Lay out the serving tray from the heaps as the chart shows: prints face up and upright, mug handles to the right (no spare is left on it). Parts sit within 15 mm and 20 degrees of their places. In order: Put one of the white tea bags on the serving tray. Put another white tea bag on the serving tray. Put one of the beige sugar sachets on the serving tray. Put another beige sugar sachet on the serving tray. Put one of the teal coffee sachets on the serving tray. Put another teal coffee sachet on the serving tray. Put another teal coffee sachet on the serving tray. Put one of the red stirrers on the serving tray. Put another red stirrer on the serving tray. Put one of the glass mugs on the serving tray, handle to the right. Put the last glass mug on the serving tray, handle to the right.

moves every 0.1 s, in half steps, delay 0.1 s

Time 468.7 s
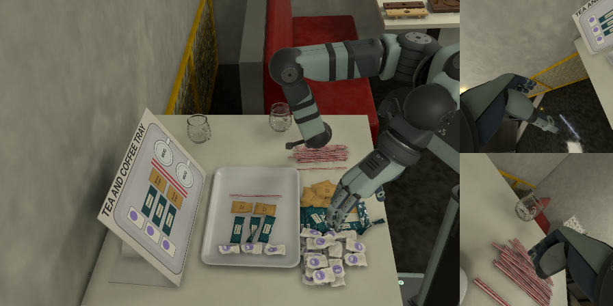C542 R546756538500598521499479598000t518537567i514541605m505536563r491534555e526656494 L544655380500600500591500542080t513510603i518411604m503411605r489410602e631590370

hold
hold
hold
hold
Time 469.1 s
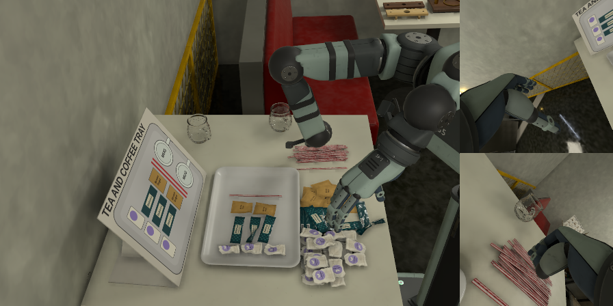C542 R546756538500598521499479598000t518537567i514541605m505536563r491534555e526655494 L544655380500600500591500542080t513510603i518411604m503411605r489410602e631590370

hold
hold
hold
hold
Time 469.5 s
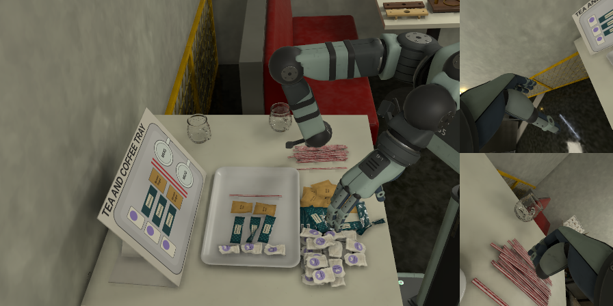C542 R546756538500598521499479598000t518537567i514541605m505536563r491534555e526655494 L544655380500600500591500542080t513510603i518411604m503411605r489410602e631590370

hold
Rt500500503i500504501
Rt499497519i498517503
Rt497480534i498534502
